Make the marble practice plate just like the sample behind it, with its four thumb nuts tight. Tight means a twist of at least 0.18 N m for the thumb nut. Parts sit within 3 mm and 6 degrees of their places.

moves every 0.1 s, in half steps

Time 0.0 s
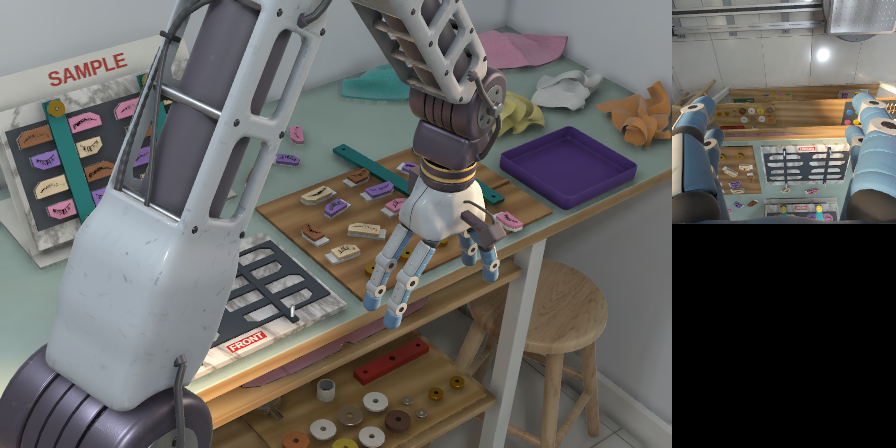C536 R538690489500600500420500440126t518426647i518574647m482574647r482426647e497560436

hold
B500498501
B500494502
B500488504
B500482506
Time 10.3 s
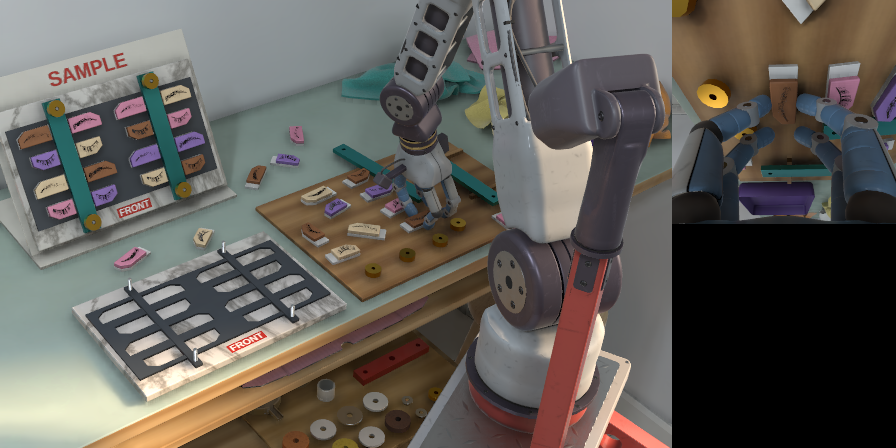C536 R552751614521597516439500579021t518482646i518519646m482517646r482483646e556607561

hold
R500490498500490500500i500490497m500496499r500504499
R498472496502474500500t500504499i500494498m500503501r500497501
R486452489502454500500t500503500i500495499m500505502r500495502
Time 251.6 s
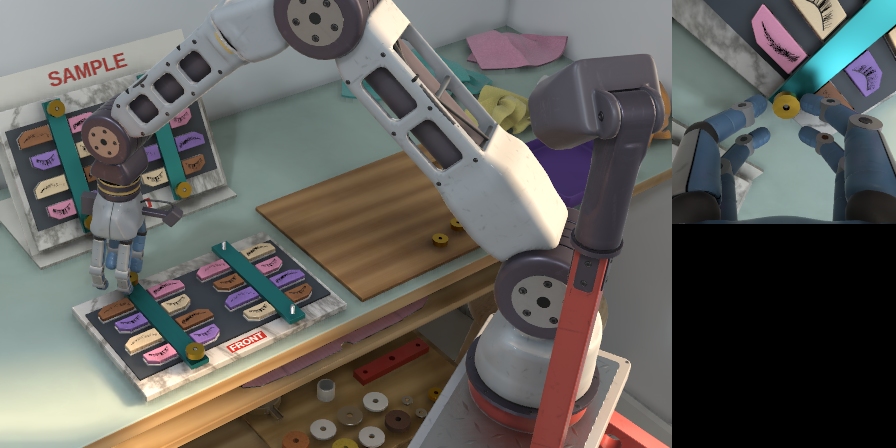C536 R433746558493600501499501400030t519477647i518523647m482523646r482477646e505623533

R501498484500380500500
R505498482500382498500
R507500486500394498500t500504500i500496500m500497500r500503500
R508500490498414500500t500505500i500495500m500496500r500505500
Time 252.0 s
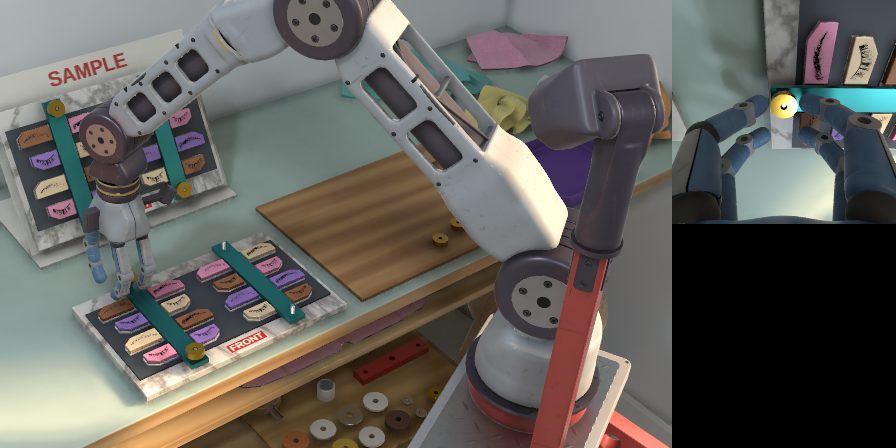C536 R434746555495600496564500423028t519478647i518522647m482522646r482478646e505623533

R506500496498444500500t500505500i500495500m500496500
R504498498500474500500t500505500i500495500m500496500r500505500
Rt500501500i500500499m500496500r500504500
Rt500503499i500495498m500497499r500503499
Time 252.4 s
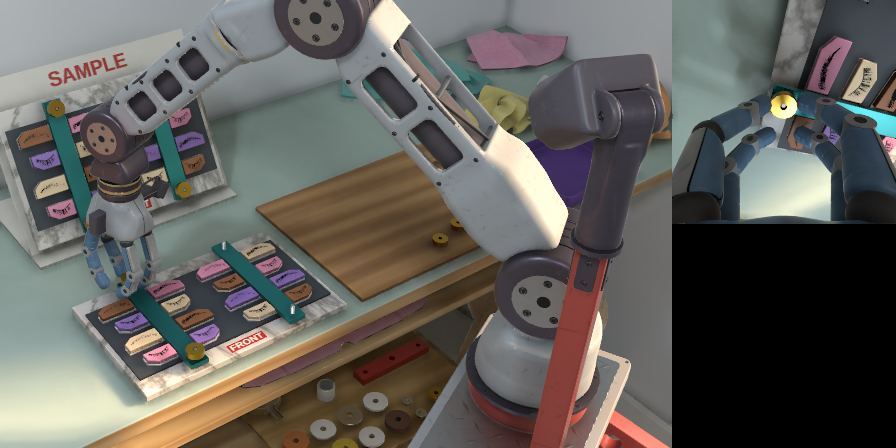C536 R435746555496600495581500442022t519481647i518520647m482517646r482484646e506623533

Rt500507497i500489496m500492497r500508497
R500500500500506500500t500511496i500484495m500488495r500512495
R496500502500528500500
R494500504500556500500t500512495i500484494m500493497r500507497
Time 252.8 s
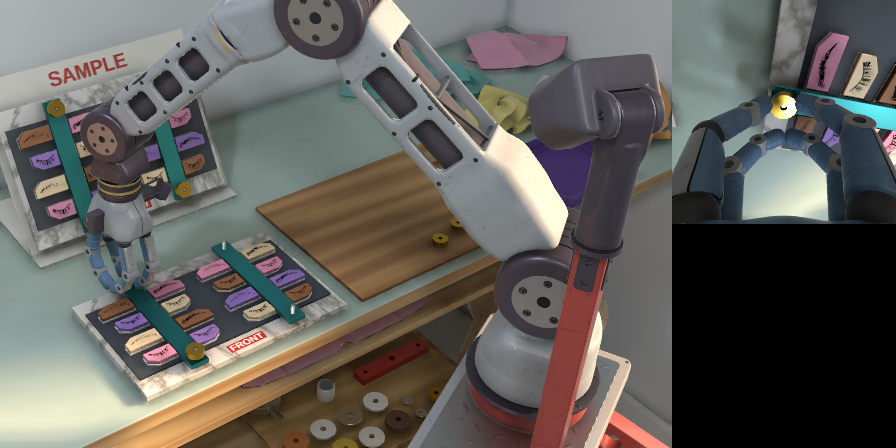C536 R434746555495600495573500432019t519483647i518518646m482507642r482494642e506623533

R492500508500586500500t500511496m500496499
R492500512500606500500
R493500516500616500500
R495500518500620500500
